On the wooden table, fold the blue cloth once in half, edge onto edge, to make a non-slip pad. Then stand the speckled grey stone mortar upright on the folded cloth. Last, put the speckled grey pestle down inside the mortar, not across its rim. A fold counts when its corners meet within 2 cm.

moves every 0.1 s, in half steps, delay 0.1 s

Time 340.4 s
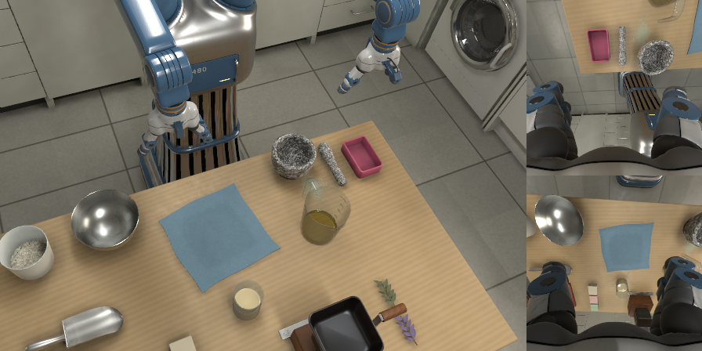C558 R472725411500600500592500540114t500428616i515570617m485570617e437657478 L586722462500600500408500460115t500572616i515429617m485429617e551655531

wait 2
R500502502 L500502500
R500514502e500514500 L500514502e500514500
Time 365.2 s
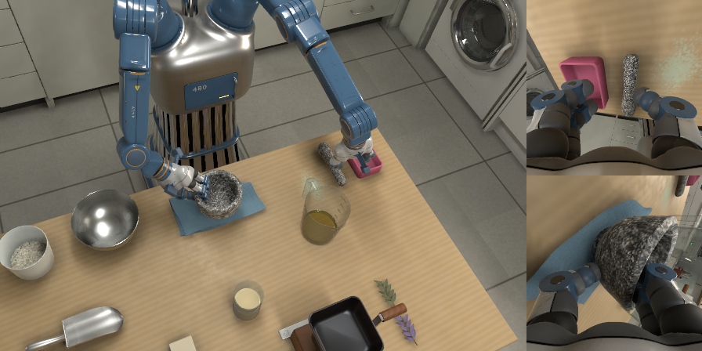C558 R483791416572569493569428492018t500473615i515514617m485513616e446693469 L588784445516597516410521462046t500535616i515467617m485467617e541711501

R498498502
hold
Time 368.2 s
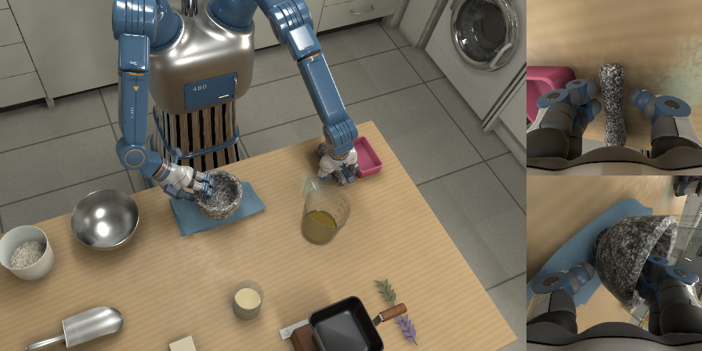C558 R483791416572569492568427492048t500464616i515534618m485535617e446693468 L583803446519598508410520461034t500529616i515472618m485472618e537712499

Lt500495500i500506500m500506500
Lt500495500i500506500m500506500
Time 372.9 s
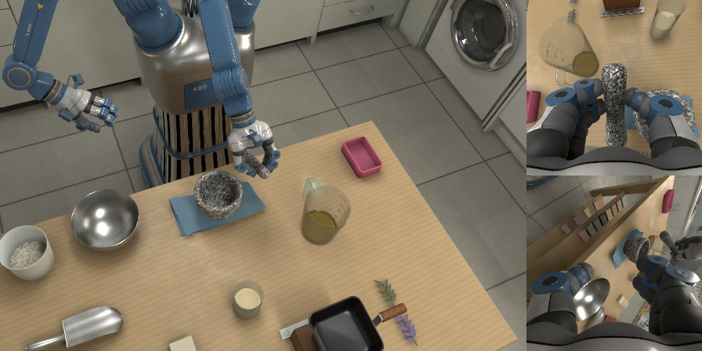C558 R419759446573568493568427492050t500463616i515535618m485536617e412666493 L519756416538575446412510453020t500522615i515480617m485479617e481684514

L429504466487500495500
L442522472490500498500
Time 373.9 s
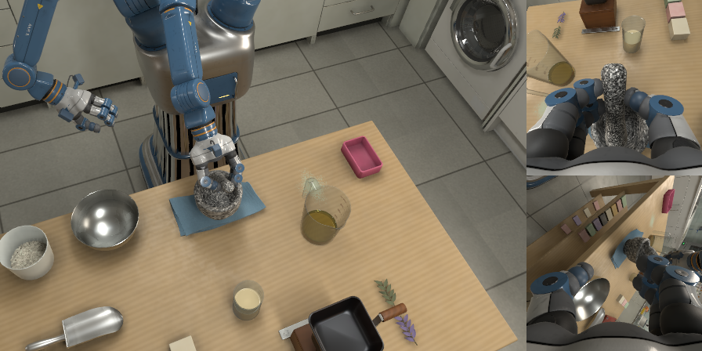C558 R419759446573568493568427492050t500463616i515535618m485536617e412666493 L500759407540567437412508452020t500522615i515480617m485479617e467698513

L500538502
L500548502500500498500
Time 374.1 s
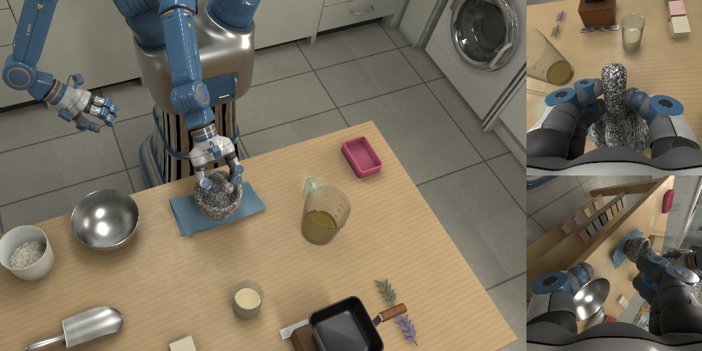C558 R419759446573568493568427492050t500463616i515535618m485536617e412666493 L500762407540567437412508452020t500522615i515480617m485479617e467699513

L500550502
L500544502
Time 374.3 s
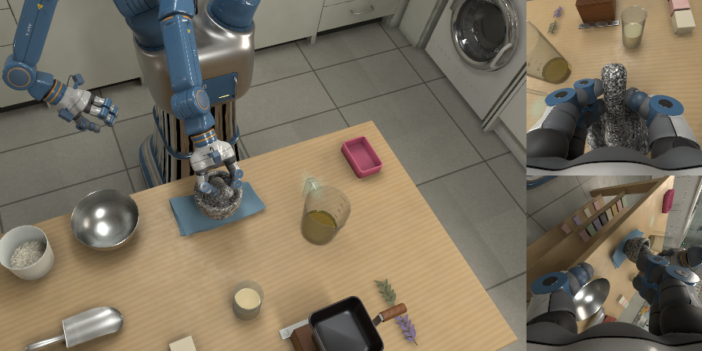C558 R419759446573568493568427492050t500463616i515535618m485536617e412666493 L500768407541566437413509452020t500522615i515480617m485479617e466702512

L500534502
L500524502
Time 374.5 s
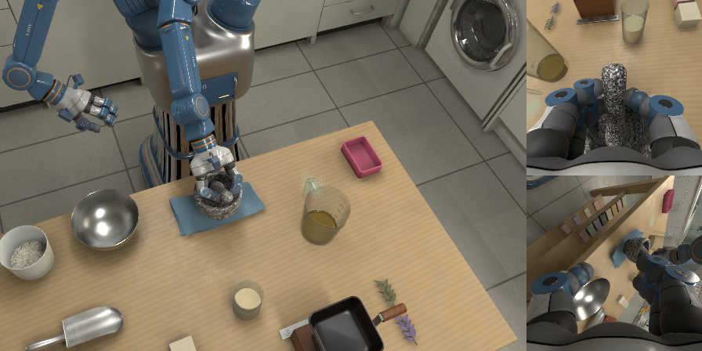C558 R419759446573568493568427492050t500463616i515535618m485536617e412666493 L500773407541566437413509452020t500522615i515480617m485479617e465706511

L500518502
L500514500
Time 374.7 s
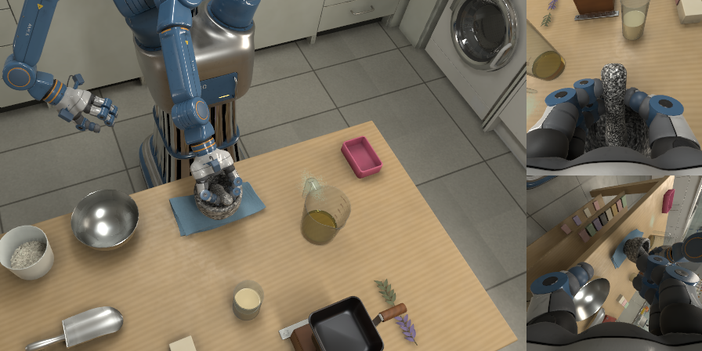C558 R419759446573568493568427492050t500463616i515535618m485536617e412666493 L500776407541566437413509452020t500522615i515480617m485479617e465708510

L500508500
L500500502
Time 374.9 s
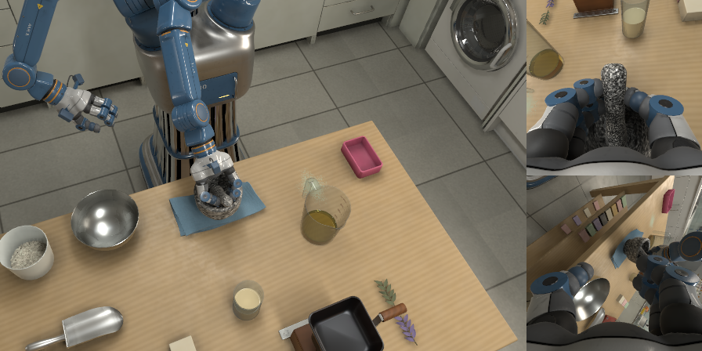C558 R419759446573568493568427492050t500463616i515535618m485536617e412666493 L500778407541566437412509452020t500522615i515480617m485479617e465710510

hold
hold
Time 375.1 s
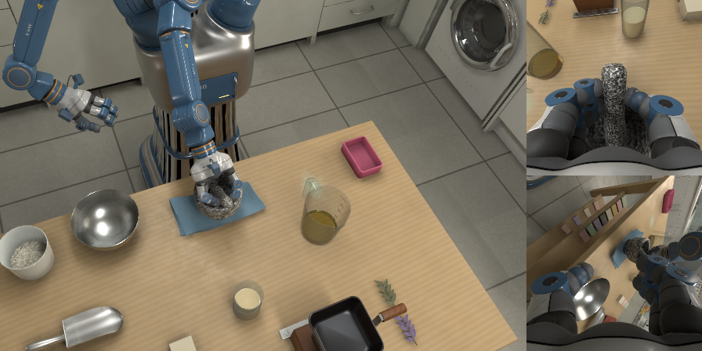C558 R419759446573568493568427492050t500463616i515535618m485536617e412666493 L500778407541566437413509452020t500522615i515480617m485479617e465709510

L500500502t500485491i499513493m499513493
Lt500495498i500505498m500505498
Lt500501500i500499500m500499500
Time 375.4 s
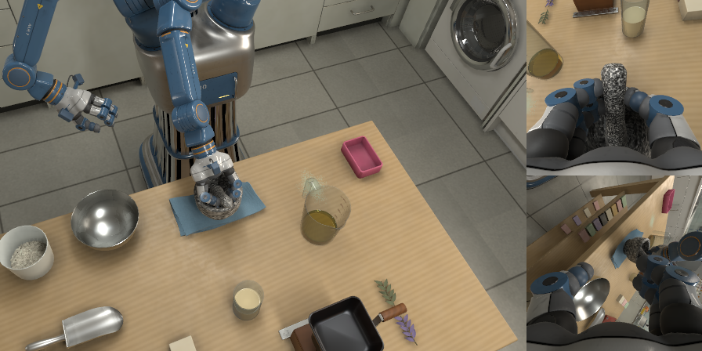C558 R419759446573568493568427492050t500463616i515535618m485536617e412666493 L500778407541566437412509452020t500522615i515480617m485479617e465709510

Lt500501500i500499500
Lt500501500i500498500m500498500
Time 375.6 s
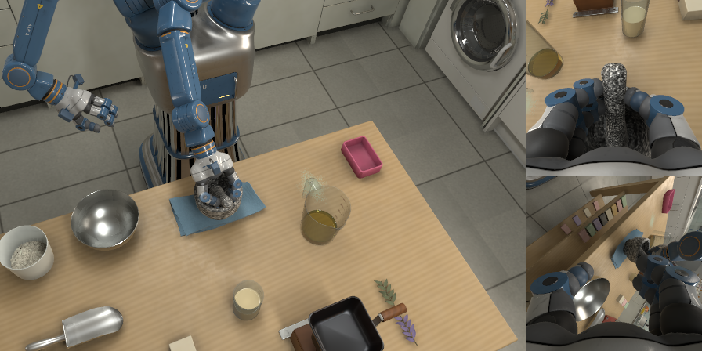C558 R419759446573568493568427492050t500463616i515535618m485536617e412666493 L500778407541566437413509452023t500524616i515478618m485478617e465709510

Lt500502499i500498499m500498499
Lt500505500i500494500m500494500
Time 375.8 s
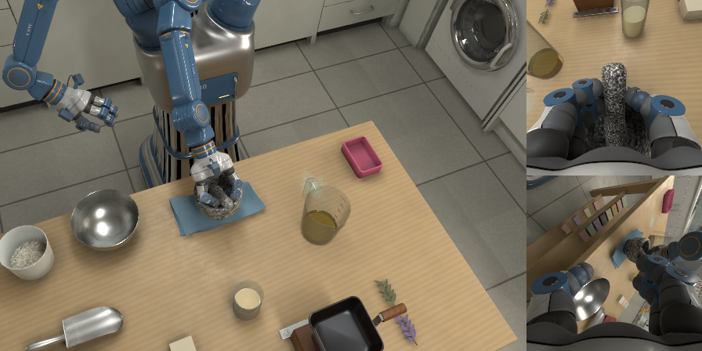C558 R419759446573568493568427492050t500463616i515535618m485536617e412666493 L500778407541566437413509452024t500525616i515478618m485478617e465709510

Li500494500
hold
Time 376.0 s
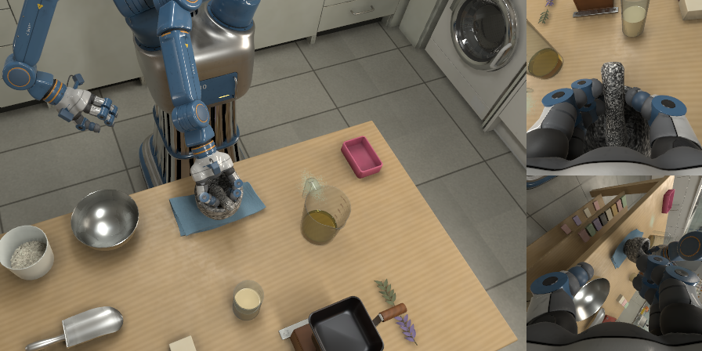C558 R419759446573568493568427492050t500463616i515535618m485536617e412666493 L500778407541566437413509452029t500527615i515476617m485475617e465709510

L500500500
L500498502t500502500i500497500m500497500
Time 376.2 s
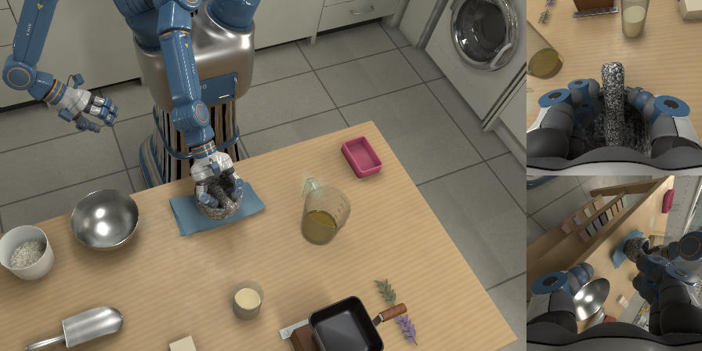C558 R419759446573568493568427492050t500463616i515535618m485536617e412666493 L500778407541566437413509452033t500529616i515473617m485473617e465709510

L497488505m500498500
L492474511
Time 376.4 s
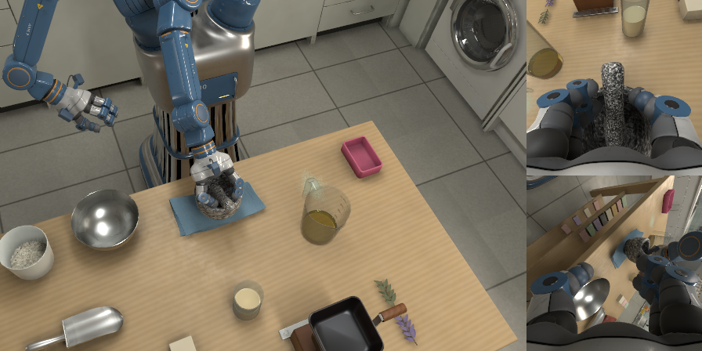C558 R419759446573568493568427492050t500463616i515535618m485536617e412666493 L500778407541566437413509452035t500529616i515472617m485472617e465709510

L488462518
L487450522
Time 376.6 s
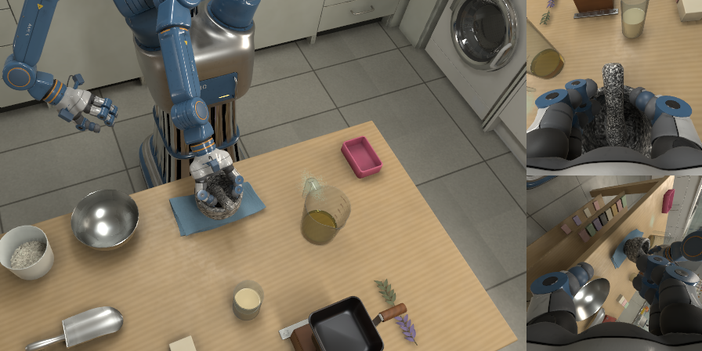C558 R419759446573568493568427492050t500463616i515535618m485536617e412666493 L499776408541566437412509452037t500530616i515471617m485471617e464707511

L489436522
L495424526
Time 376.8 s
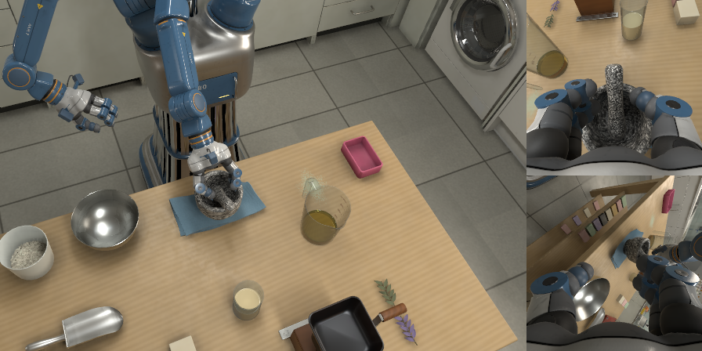C558 R419759446573568493568427492050t500463616i515535618m485536617e412666493 L498770410541566437412509452038t500531616i515470617m485471617e463703514

L517426536
L540432543500498500500
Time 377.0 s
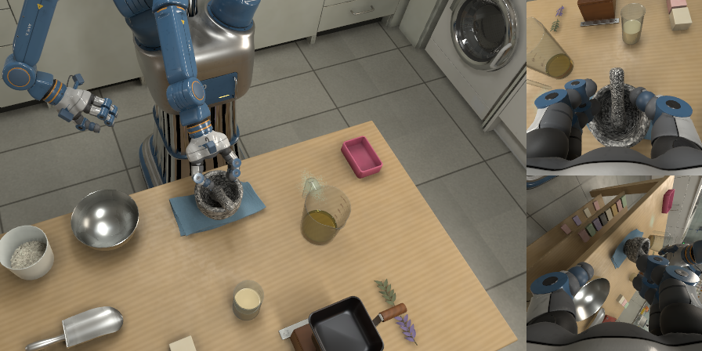C558 R419759446573568493568427492050t500463616i515535618m485536617e412666493 L497762413541566437412509453038t500531616i515470617m485471617e462697518

L558442546
L564450547
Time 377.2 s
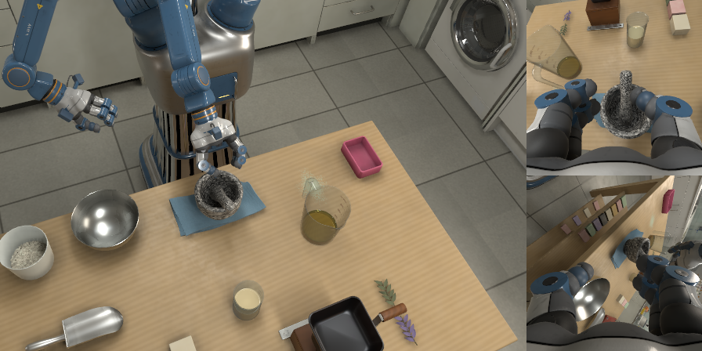C558 R419759447573568493568427492050t500463616i515535618m485536617e412666493 L501754418541566437413509452038t500531616i515470617m485471617e464689522

L561458543
L552466537
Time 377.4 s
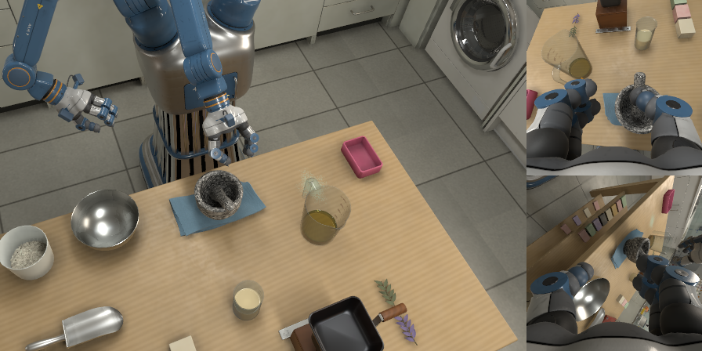C558 R419759446573568493568427492050t500463616i515535618m485536617e412666493 L508749423541566437413509452038t500531616i515470617m485471617e467682525

L538476526
L523484517
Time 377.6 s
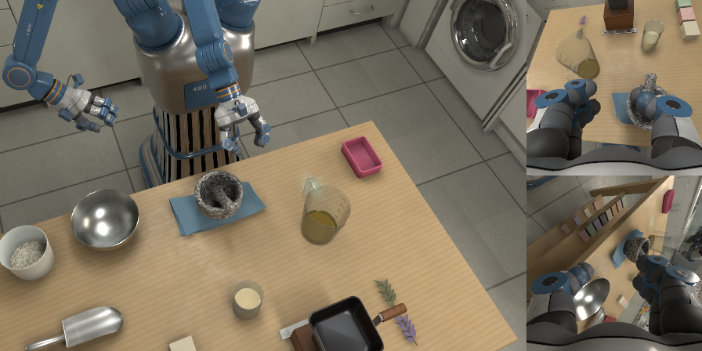C558 R419759447573568493568427492050t500463616i515535618m485536617e412666493 L514745427541566437413509452038t500531616i515470617m485471617e471677528

L511492508
hold
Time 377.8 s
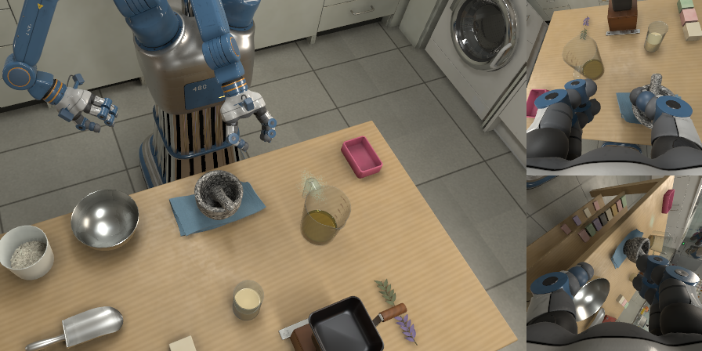C558 R419759447573568493568427492050t500463616i515535618m485536617e412666493 L517743429541566437413509452038t500531616i515470617m485471617e472674529

L500498500
hold
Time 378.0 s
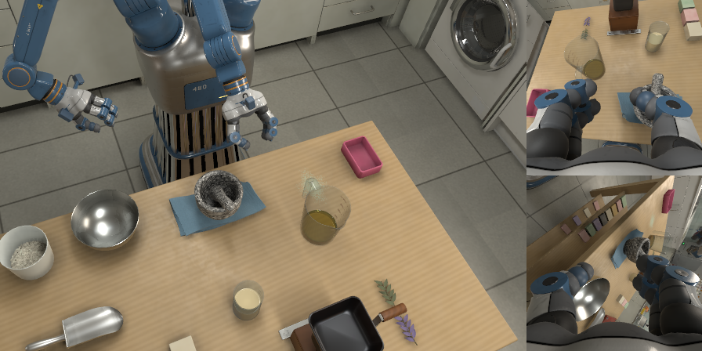C558 R419759446573568493568427492050t500463616i515535618m485536617e412666493 L518743429541566437413509452038t500531616i515470617m485471617e473674530

hold
hold
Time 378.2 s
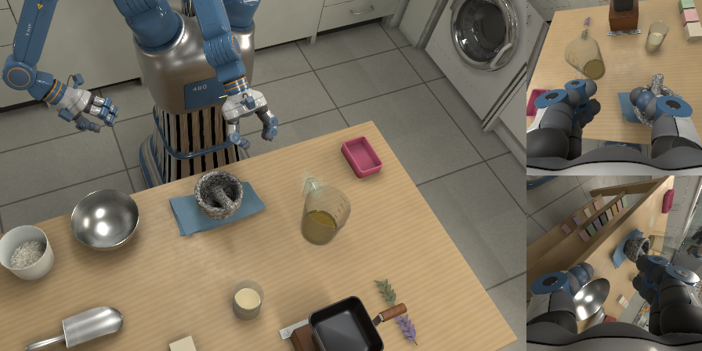C558 R419759446573568493568427492050t500463616i515535618m485536617e412666493 L518743429541566437413509452038t500531616i515470617m485470617e473674530

L500500500
hold
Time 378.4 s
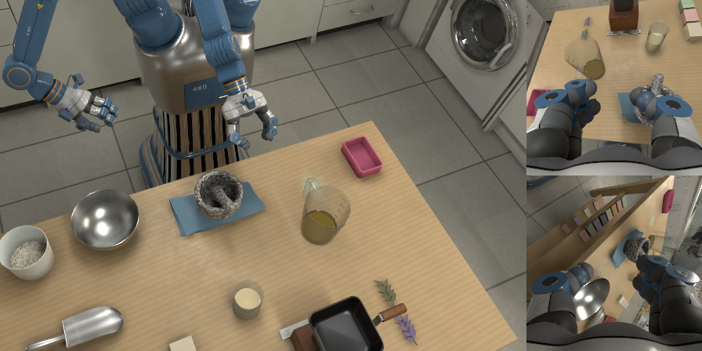C558 R419759446573568493568427492050t500463616i515535618m485536617e412666493 L518743429541566437413509452038t500531616i515470617m485471617e473674530

hold
hold
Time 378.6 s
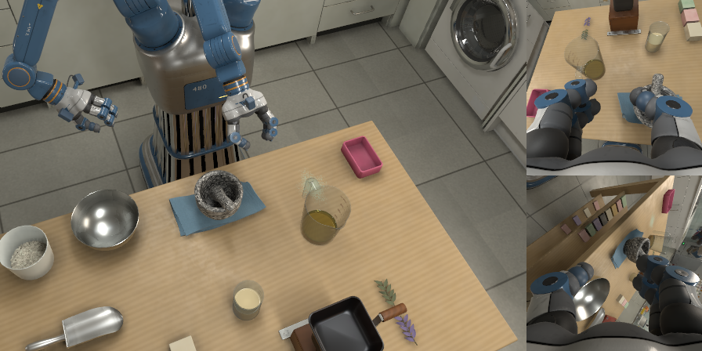C558 R419759446573568493568427492050t500463616i515535618m485536617e412666493 L518743429541566438413509452038t500531616i515470617m485471617e473674529

done
